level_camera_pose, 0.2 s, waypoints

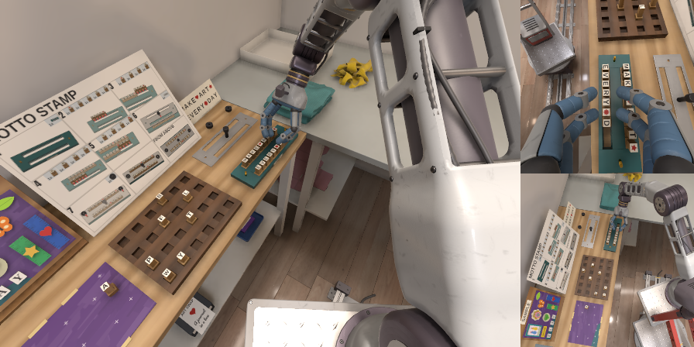R 44 500 528, -34 82 -46, -82 -2 57, 26, tips 18 -21 146, 18 21 146, -18 21 146, -18 -21 146. Base. Head 2 52. Camera 578, 0 79 61, 100 0 0
R511625382466582454418498557026t500500500i500500500m500500500r500500500 B500500500 E500500

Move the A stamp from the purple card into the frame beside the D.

R502625373466582454418498557026t500501500r500501500 E501500
